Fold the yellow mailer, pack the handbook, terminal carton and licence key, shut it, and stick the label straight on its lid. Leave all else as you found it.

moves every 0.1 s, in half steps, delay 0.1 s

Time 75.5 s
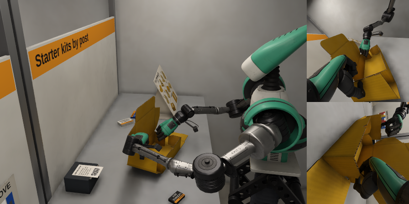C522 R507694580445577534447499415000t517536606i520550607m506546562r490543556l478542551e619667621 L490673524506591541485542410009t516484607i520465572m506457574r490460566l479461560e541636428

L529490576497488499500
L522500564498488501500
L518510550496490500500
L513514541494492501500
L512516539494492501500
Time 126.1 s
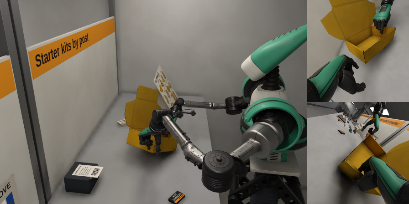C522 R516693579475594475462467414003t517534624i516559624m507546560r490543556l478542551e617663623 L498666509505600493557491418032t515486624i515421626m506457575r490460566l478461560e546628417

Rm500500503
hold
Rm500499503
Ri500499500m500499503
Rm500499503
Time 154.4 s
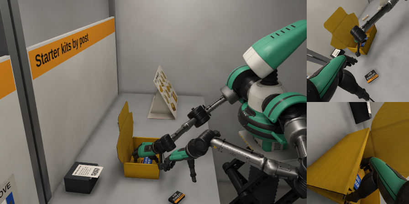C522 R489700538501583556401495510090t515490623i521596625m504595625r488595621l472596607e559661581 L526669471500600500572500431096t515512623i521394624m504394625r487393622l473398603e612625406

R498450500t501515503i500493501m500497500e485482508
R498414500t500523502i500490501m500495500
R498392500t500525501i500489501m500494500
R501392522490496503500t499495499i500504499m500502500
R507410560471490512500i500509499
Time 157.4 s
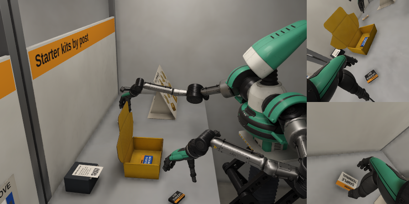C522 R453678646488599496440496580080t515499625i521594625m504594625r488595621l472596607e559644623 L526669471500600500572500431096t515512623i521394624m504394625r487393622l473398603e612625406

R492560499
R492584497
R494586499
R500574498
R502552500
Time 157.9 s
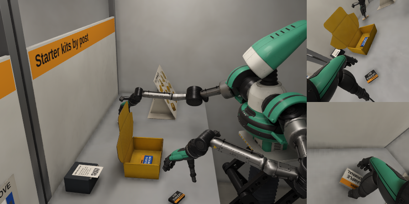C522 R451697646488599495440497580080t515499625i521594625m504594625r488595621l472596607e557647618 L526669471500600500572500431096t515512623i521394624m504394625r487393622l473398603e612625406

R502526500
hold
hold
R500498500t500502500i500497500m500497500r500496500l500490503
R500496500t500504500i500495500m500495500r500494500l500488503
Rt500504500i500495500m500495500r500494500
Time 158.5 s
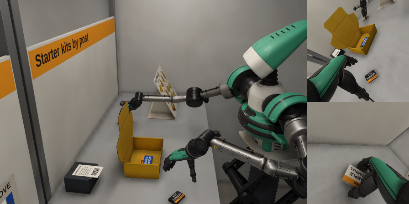C522 R451700646488599496440496580077t515500625i521593625m504593625r488593621l472591608e557648617 L526669471500600500572500431096t515512623i521394624m504394625r487393622l473398603e612625406

R500500500t500504500i500495500m500495500r500494500l500494500
Rt500504500i500495500m500495500r500494500l500496500
Rt500504500i500495500m500495500r500494500l500496500
Rt500504500i500495500m500495500r500495500l500495500
Rt500504500i500495500m500495500r500495500
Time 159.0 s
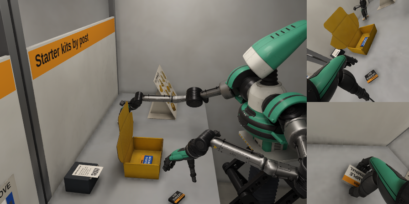C522 R451700646488599496440496580064t515506625i521585625m504585625r488583621l472580609e557648617 L526669471500600500572500431096t515512623i521394624m504394625r487393622l473398603e612625406

Rt500504500i500495500m500495500r500495500l500496500
Rt500505500i500495500m500495500r500495500l500495500
Rt500505500i500495500m500495500r500495500
Rt500499500i500495500m500495500r500496500l500501500
Ri500501500m500495500r500501500
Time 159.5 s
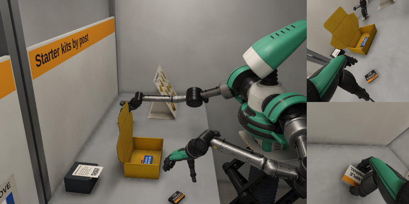C522 R451700646488599496440496580053t515509625i521578625m504577625r488576621l472574609e557648617 L526669471500600500572500431096t515512623i521394624m504394625r487393622l473398603e612625406

Rt500506500i500499500m499500500r499500500l501500500
Rt501517498i500495499m500499499r500499500l501499500
Rt501526497i500489499m500497499
Rt501525496i500487498m500494498r500497500
Rt500525496i500485497m500491498
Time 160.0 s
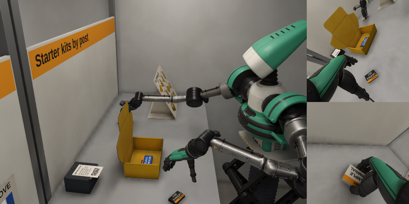C522 R451700646488599496440496580051t516512624i521578625m504577625r487577622l473575609e557648617 L526669471500600500572500431096t515512623i521394624m504394625r487393622l473398603e612625406

Rr500496499
hold
R500490500
R500468500
R498440500
R498412500e501478522
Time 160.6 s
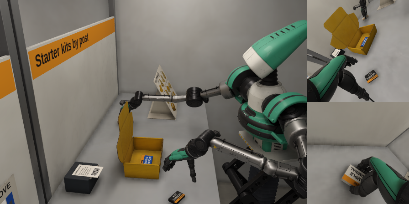C522 R451696646488599496440496580050t516511624i521577625m504576625r487576621l473575609e558647619 L526669471500600500572500431096t515512623i521394624m504394625r487393622l473398603e612625406

R500402500
R500410500
R500436500
R500466500
hold
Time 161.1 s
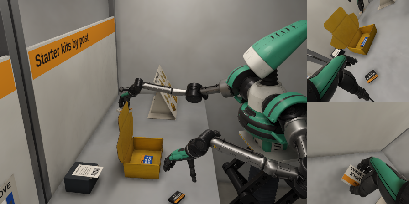C522 R451676646488599496440496580050t516511624i521577625m504576625r487576621l473575609e557642622 L526669471500600500572500431096t515512623i521394624m504394625r487393622l473398603e612625406

hold
R521494475500490500500
R545490447500478502500
R571488417502466502500
R585484401502460502500
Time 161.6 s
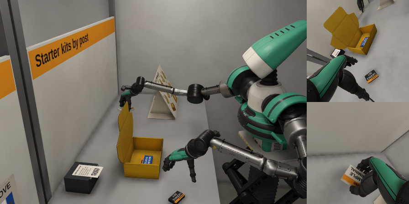C522 R457675639487599495433495574050t516511624i521577625m504576625r487576621l473575609e566649629 L526669471500600500572500431096t515512623i521394624m504394625r487393622l473398603e612625406

R593484387500456500500e574530552
R593484386500456500500e567516547
R590484384500456500500
R586488380502458500500t499525496i499486498m501493499
R573490374502464502500
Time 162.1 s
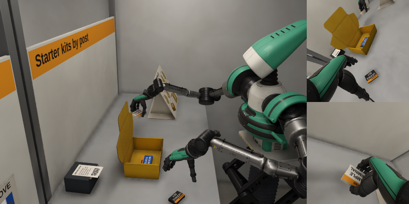C522 R480671611488599493411492545050t516511624i521577625m504576625r487576621l473575609e582655639 L526669471500600500572500431096t515512623i521394624m504394625r487393622l473398603e612625406

R557494364503472504500
R538500357505484505500
R521504351505492507500
R510506349505496509500
R504506350505496507500e444524409
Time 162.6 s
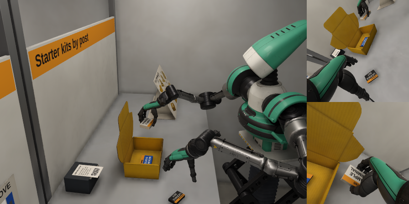C522 R490671576483599496405485529050t515511624i520577625m505577625r487576621l473575609e575662626 L526669471500600500572500431096t515512623i521394624m504394625r487393622l473398603e612625406

R501506356500492502500e444514407
R497504367497486494500e451506412
R494512388492478485500
R489522409489472479500
R492554445489478483500
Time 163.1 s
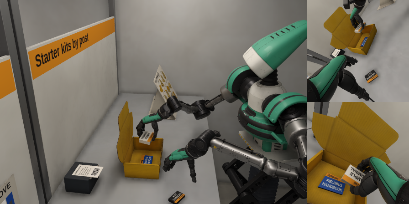C522 R490673543488599493402490518050t515511624i520577625m505577625r487576621l473575609e564664606 L526669471500600500572500431096t515512623i521394624m504394625r487393622l473398603e612625406

R496580474493488491500
R501592494
R502582500
R500564502500500500500
R500544502
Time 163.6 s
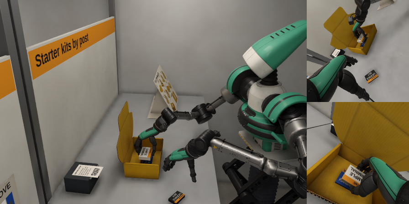C522 R489692537495599488401496510050t515511624i520577625m505577625r487576621l473575609e569669605 L526669471500600500572500431096t515512623i521394624m504394625r487393622l473398603e612625406

R500522502
hold
R500500502
hold
hold
Rt499513499i500493499m500496499r500499500
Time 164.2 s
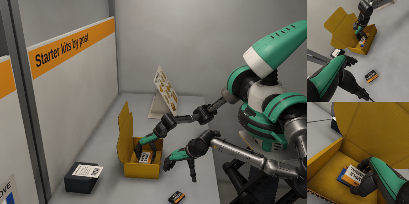C522 R489696537495599488401496510053t515509624i521578626m504577626r487576621l473575609e570670605 L526669471500600500572500431096t515512623i521394624m504394625r487393622l473398603e612625406

Rt500501500i500500501m500499500r500499500
Rt500499500i500501500m500501500r500501500l500501500
Rt500499500i500502500m500502500r500502500l500502500
Rt500499500i500502500m500503500r500503500l500503500
Rt500498500i500503500m500503500r500503500l500504500
Rt500493500i500509500m500509500r500510500l500512500
Rt500489500i500513500m500514500r500515500l500514499
Rt500486500i500516500m500517500r500518500l500515496
Rt500492500l500511496
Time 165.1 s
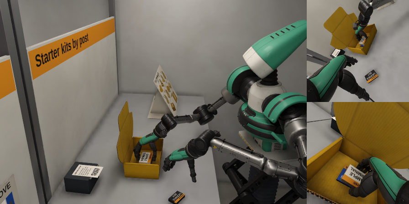C522 R489696537495599488401497510075t515500625i521590626m504590626r487590622l473590609e570670605 L526669471500600500572500431096t515512623i521394624m504394625r487393622l473398603e612625406

hold
hold
R500484500e493492505 L483500492
R500454500 L450502479
R498422498 L414504462
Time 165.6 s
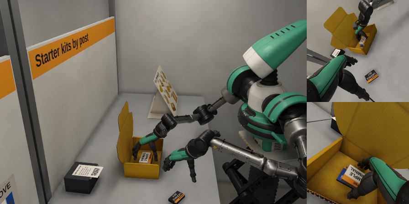C522 R489694537495599488401496510089t515495625i521599626m504599626r487599621l472599605e568668606 L524669470500600500572500431096t515512623i521394624m504394625r487393622l473398603e609626407

R499402496 L386506450
R511408476502490500500 L386506450
R530430443502474500500 L407504459
R551462408504460501500 L441500472
R563488390506452501500e486494462
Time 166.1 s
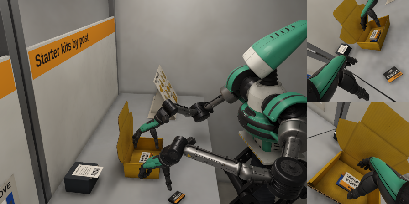C522 R493675530496599489400496499089t515495625i521599626m504599626r487599621l472599605e562664600 L499670459501600501572500431096t515512623i521394624m504394625r487393622l473398603e593631415

R568506381506448501500e488496457 L495498497
R567510379506446501500
R567512379506446501500
R565510379504446501500
R566512381504448501500
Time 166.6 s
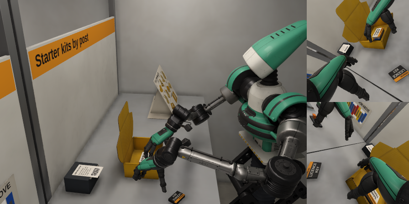C522 R509676500499600495411496454089t515495625i521599626m504599626r487599621l472599605e559663586 L497670459500600500572500431096t515512623i521394624m504394625r487393622l473398603e592631415

R566510383504448501500
R558508399504454501500
R543508423502466502500
R528506454500480502500
R511502480
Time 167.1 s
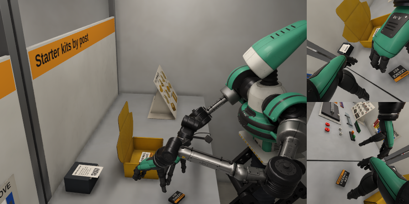C522 R523679476499600499434498425089t515495625i521599626m504599626r487599621l472599605e559660572 L497670458500600500572500431096t515512623i521394624m504394625r487393622l473398603e592631415

hold
hold
hold
hold
hold
R502500500500498500500
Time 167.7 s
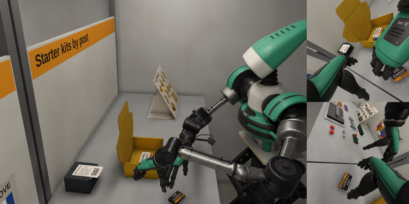C522 R524679475498600498436498423089t515495625i521599626m504599626r487599621l472599605e559660572 L497670458500600500572500431096t515512623i521394624m504394625r487393622l473398603e592631415

L500498500
hold
hold
R498530498
R497562496
R500586498e516522510
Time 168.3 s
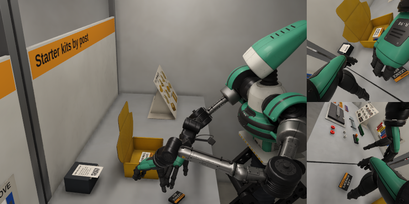C522 R524683474498600499436498423089t515495625i521599626m504599626r487599621l472599605e561662573 L497670458500600500572500431096t515512623i521394624m504394625r487393622l473398603e592631415

R500588498
R500576500
R502556500
R500528502
hold
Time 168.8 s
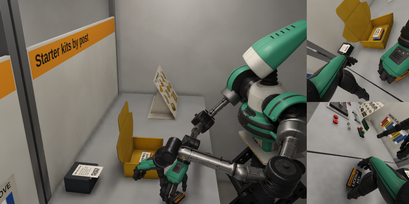C522 R524701474499600498437498423089t515495625i521599626m504599626r487599621l472599605e564666574 L497670458500600500572500431096t515512623i521394624m504394625r487393622l473398603e592631415

Rt500501500i500501500l500501500
Rt500506501i500498500m499498500
R500502500t500511502i500495501m499497500
Rt500518502i500492501m500495500r500495500l500496502
R500500500t500524501i500490501m500493500r500494500l500496502
Rt501522501i500492501
